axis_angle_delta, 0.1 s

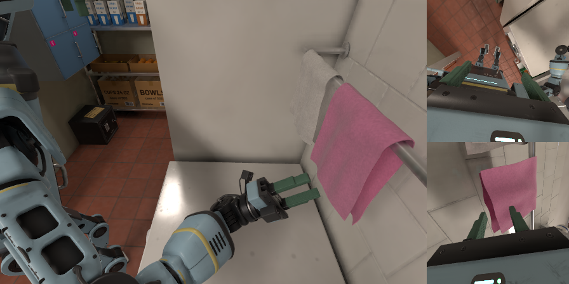R 481 -645 269, 58 -58 57, -41 41 82, 49. L 297 -50 561, 0 -1 -100, 1 -100 1, 110. Camera 141 -718 633, 51 57 -64, 74 -68 -1

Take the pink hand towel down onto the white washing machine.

right position: 1.5 -1.3 1.3; rotation: 0.38 0.76 0.53 0.1
left position: 0.0 0.0 0.0
